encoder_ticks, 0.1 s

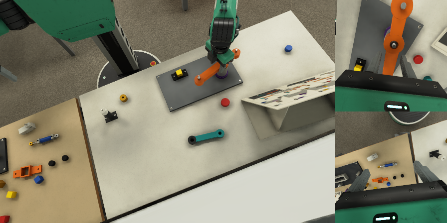R joints 113 64 -79 126 118 -109 67, 399 -290 320, 0 0 -100, 0 100 0, 110. L joints 83 87 -81 111 90 -91 -44, 459 515 119, 0 0 -100, 93 37 0, 46. Torso joints 562. Camera 899 310 891, -36 -5 -93, 23 96 -14
3329,2782,1155,3477,3387,805,2809,110,2990,3039,1121,3316,3072,1010,1545,46,562

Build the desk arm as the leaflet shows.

3329,2782,1155,3477,3387,805,2809,110,3011,3035,1150,3312,3091,964,1546,46,562
